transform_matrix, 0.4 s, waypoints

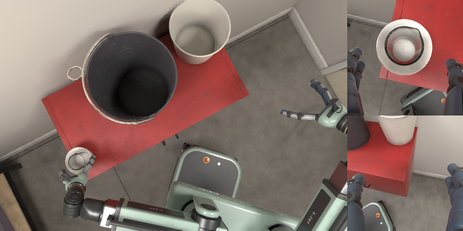R 590 -27 1211, 38 66 -65, 87 -50 0, 126, tips 0 -75 146, 12 74 147, -12 74 147. L 81 697 1019, 25 36 -90, 82 -57 0, 126, tips 0 75 146, 12 -73 147, -12 -73 147. Camera 357 382 2025, 5 0 -100, 29 -96 2
right matrix: 0.325 0.866 0.379 0.590 0.567 -0.500 0.655 -0.027 0.757 0.002 -0.653 1.211; gripper: 0.126; thumb: 0.000 -0.075 0.146; index: 0.012 0.074 0.147; middle: -0.012 0.074 0.147
left matrix: 0.513 0.821 0.252 0.081 0.737 -0.571 0.361 0.697 0.440 0.001 -0.898 1.019; gripper: 0.126; thumb: 0.000 0.075 0.146; index: 0.012 -0.073 0.147; middle: -0.012 -0.073 0.147

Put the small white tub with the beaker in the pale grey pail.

right matrix: 0.327 0.866 0.378 0.590 0.566 -0.500 0.656 -0.027 0.757 0.000 -0.654 1.211
left matrix: 0.514 0.820 0.251 0.099 0.736 -0.572 0.362 0.722 0.440 -0.001 -0.898 0.955; index: 0.012 -0.074 0.146; middle: -0.012 -0.074 0.147
